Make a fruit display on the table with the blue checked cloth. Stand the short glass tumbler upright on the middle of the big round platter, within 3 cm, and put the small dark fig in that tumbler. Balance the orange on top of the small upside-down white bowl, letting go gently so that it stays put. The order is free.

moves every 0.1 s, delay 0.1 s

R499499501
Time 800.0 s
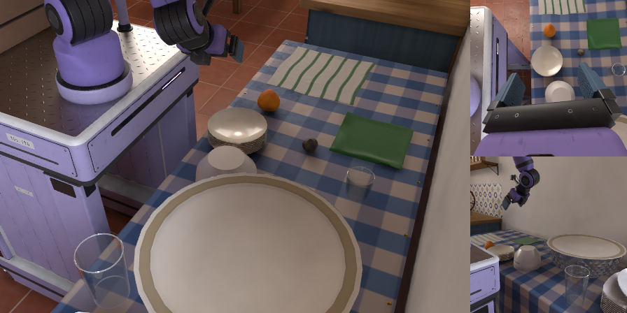C541 R493619477533567566593489465094e436495478

R503503505
R510510511499502501500
R519518517498505502500
R527525520497509504500
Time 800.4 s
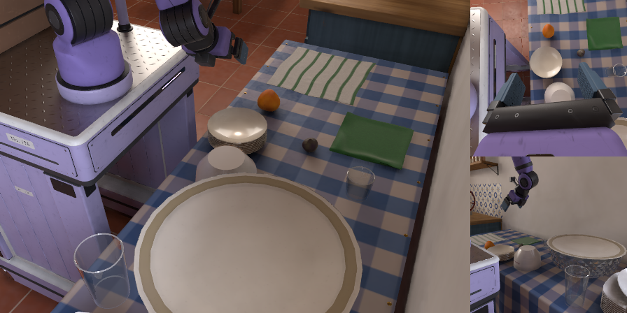C541 R496622480534568565592489463094e439496478

R532529521497513506500
R533531523496516507500
R531531525495516507500
R528531529495516507500
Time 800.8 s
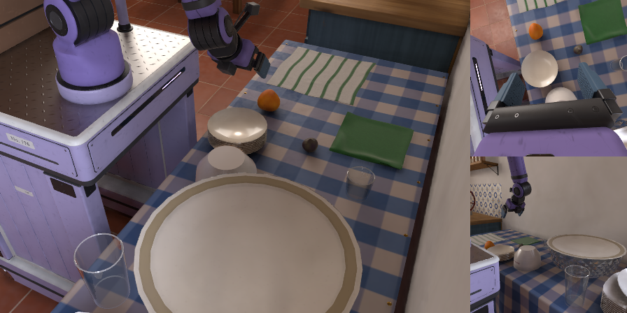C541 R510636490539575554584496446094e452501475

R523530534495516507500
R518529538495516507500
R511527540495516507500
R506524540495515507500
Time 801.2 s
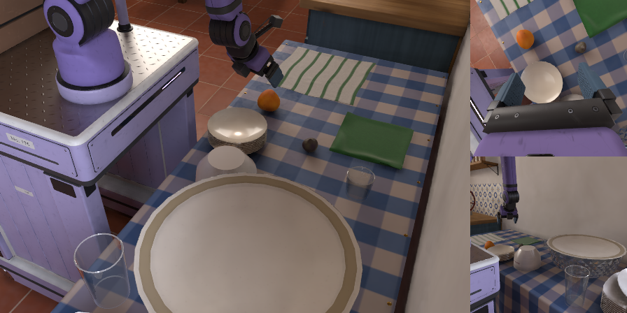C541 R520649505541582539570500428094e467508479

R503522539496514506500
R501521538496514506500
R500520537496513506500
R500519534496512505500
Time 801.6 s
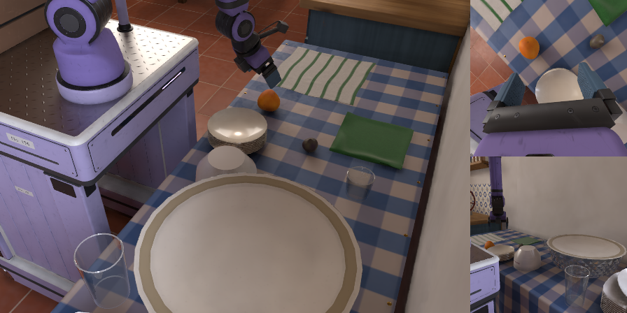C541 R521660521539588526553502415094e480513499

R501518530496511505500
R501518528497510505500e508515552
R502521529498509504500e507519558
R504524529498508503500e506523559
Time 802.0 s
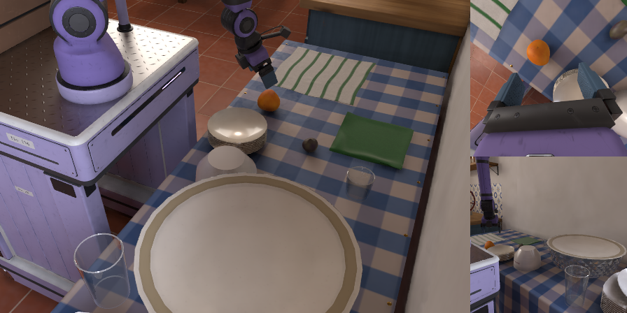C541 R522668535535592515538501407094e485519522

R505523523e506523547
R504519516e506520532
R502510508
hold
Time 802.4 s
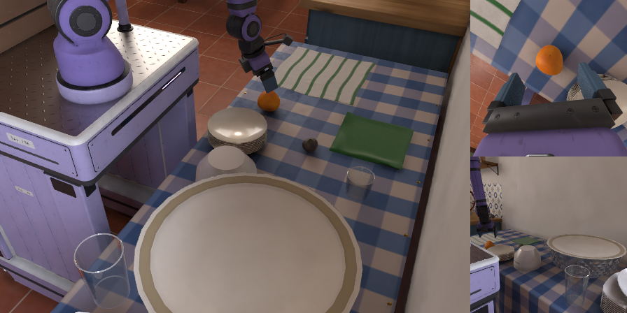C541 R524678544534593512533500406094e488528542

R500499500500501500500
hold
R499499500
hold
hold
